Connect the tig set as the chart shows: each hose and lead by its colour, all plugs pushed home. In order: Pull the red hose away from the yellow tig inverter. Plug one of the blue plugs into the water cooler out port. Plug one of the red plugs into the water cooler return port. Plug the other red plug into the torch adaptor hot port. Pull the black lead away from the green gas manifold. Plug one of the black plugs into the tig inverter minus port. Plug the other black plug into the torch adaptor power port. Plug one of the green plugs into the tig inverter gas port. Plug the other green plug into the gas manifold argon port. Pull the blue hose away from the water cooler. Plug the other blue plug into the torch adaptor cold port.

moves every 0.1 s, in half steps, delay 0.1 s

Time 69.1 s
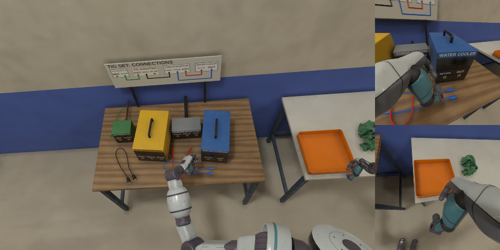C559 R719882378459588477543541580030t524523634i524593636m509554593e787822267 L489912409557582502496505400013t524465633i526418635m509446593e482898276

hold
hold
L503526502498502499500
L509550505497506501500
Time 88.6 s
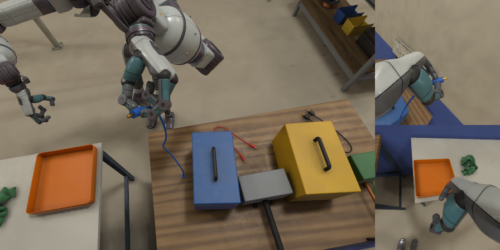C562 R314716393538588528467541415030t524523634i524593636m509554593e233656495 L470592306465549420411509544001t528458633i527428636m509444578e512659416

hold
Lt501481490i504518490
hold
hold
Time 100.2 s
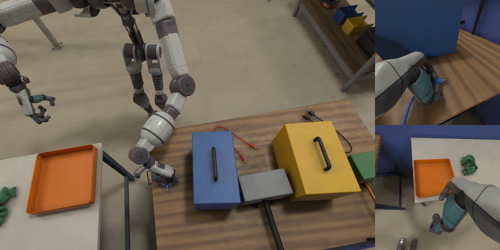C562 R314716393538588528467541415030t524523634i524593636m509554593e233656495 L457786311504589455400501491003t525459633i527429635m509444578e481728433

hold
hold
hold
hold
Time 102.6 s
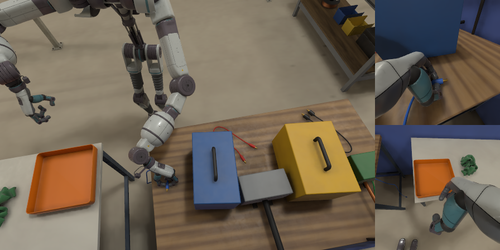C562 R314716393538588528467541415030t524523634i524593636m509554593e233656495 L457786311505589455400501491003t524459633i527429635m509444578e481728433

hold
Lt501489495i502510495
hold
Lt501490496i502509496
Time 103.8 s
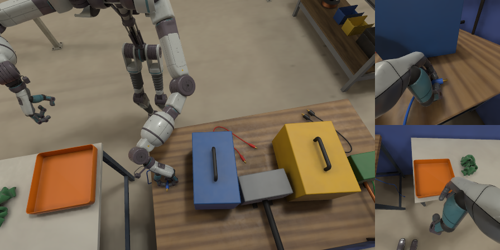C562 R314716393538588528467541415030t524523634i524593636m509554593e233656495 L457786311505589455400501491002t524459633i527429635m509444578e481728433

Lt501489495i501509495
Lt501490496i501508496
Lt502488495i502511495
Lt502490496i502509496
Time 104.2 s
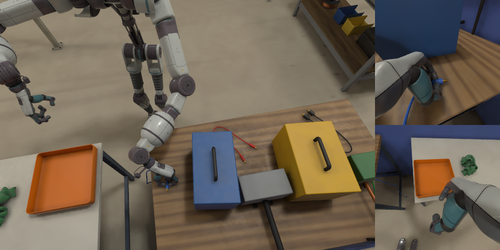C562 R314716393538588528467541415030t524523634i524593636m509554593e233656495 L457786311505589455400501491003t523459633i527429635m509444578e481728433

Lt501491496i501508496
hold
hold
hold
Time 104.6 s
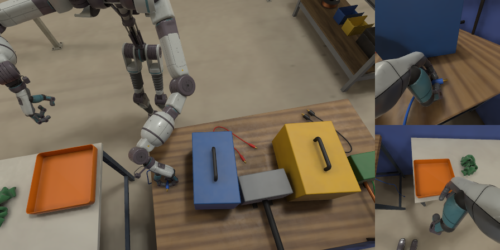C562 R314716393538588528467541415030t524523634i524593636m509554593e233656495 L457786311505589455400501491003t524459633i527429635m509444578e481728433

hold
hold
hold
hold
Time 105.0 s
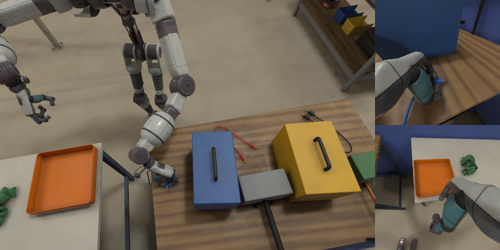C562 R314716393538588528467541415030t524523634i524593636m509554593e233656495 L457786311505589455400501491003t524459633i527429635m509444578e481728433

hold
hold
hold
hold
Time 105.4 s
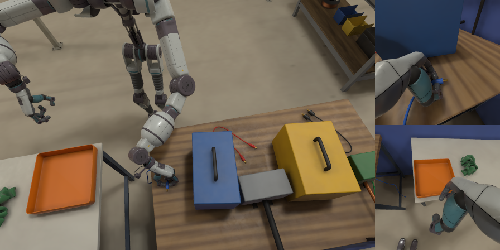C562 R314716393538588528467541415030t524523634i524593636m509554593e233656495 L457786311505589455400501491003t524459633i527429635m509444578e481728433

hold
hold
hold
hold
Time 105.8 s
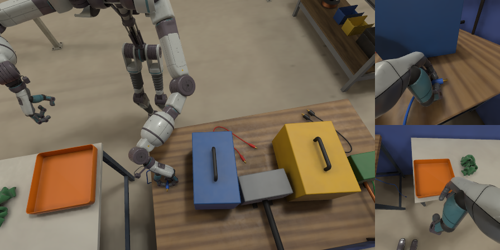C562 R314716393538588528467541415030t524523634i524593636m509554593e233656495 L457786311505589455400501491003t524459633i527429635m509444578e481728433

hold
hold
hold
hold
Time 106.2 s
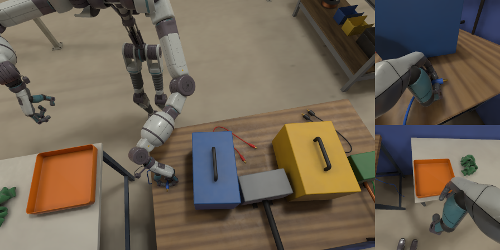C562 R314716393538588528467541415030t524523634i524593636m509554593e233656495 L457786311505589455400501491003t524459633i527429635m509444578e481728433

hold
hold
hold
hold
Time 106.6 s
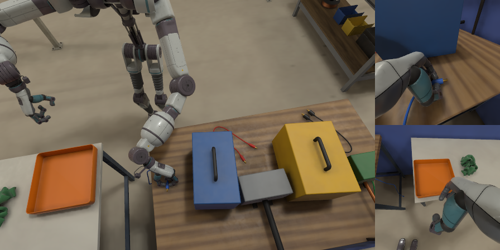C562 R314716393538588528467541415030t524523634i524593636m509554593e233656495 L457786311505589455400501491003t524459633i527429635m509444578e481728433

hold
hold
hold
hold
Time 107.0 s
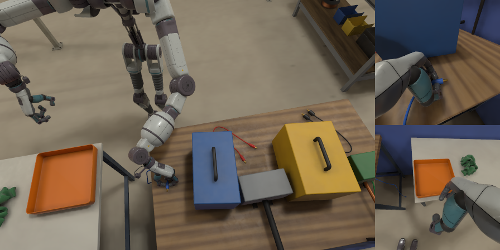C562 R314716393538588528467541415030t524523634i524593636m509554593e233656495 L457786311505589455400501491003t524459633i527429635m509444578e481728433

hold
hold
hold
hold
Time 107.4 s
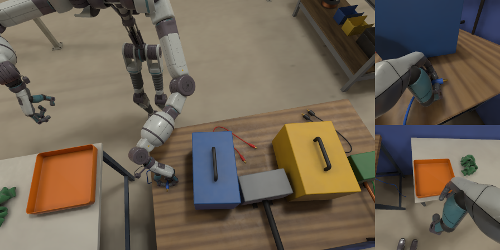C562 R314716393538588528467541415030t524523634i524593636m509554593e233656495 L457786311505589455400501491003t524459633i527429635m509444578e481728433

hold
hold
hold
hold
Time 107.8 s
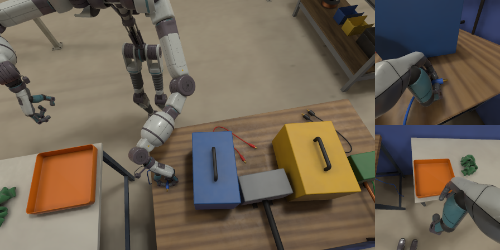C562 R314716393538588528467541415030t524523634i524593636m509554593e233656495 L457786311505589455400501491003t524459633i527429635m509444578e481728433

hold
hold
hold
hold
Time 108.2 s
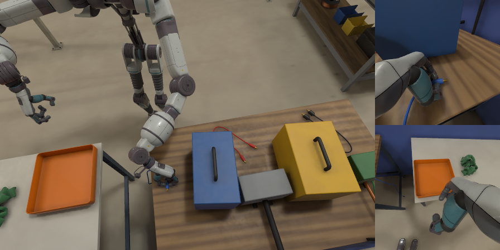C562 R314716393538588528467541415030t524523634i524593636m509554593e233656495 L457786311505589455400501491003t524459633i527429635m509444578e481728433

hold
hold
hold
hold
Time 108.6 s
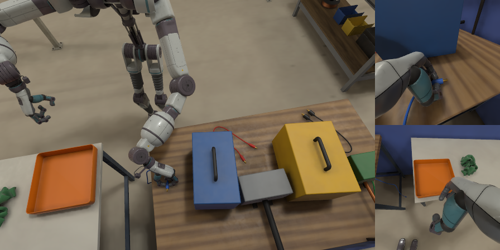C562 R314716393538588528467541415030t524523634i524593636m509554593e233656495 L457786311505589455400501491003t524459633i527429635m509444578e481728433

hold
hold
hold
hold
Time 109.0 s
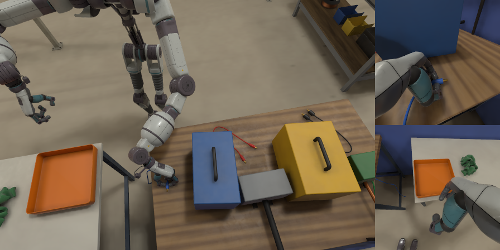C562 R314716393538588528467541415030t524523634i524593636m509554593e233656495 L457786311505589455400501491003t524459633i527429635m509444578e481728433

hold
hold
hold
hold
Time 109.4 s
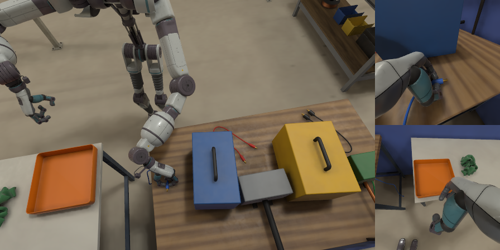C562 R314716393538588528467541415030t524523634i524593636m509554593e233656495 L457786311505589455400501491003t524459633i527429635m509444578e481728433

hold
hold
hold
hold
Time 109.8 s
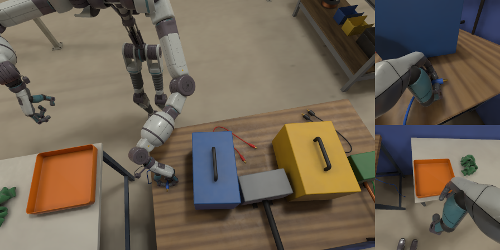C562 R314716393538588528467541415030t524523634i524593636m509554593e233656495 L457786311505589455400501491003t524459633i527429635m509444578e481728433

hold
hold
hold
hold
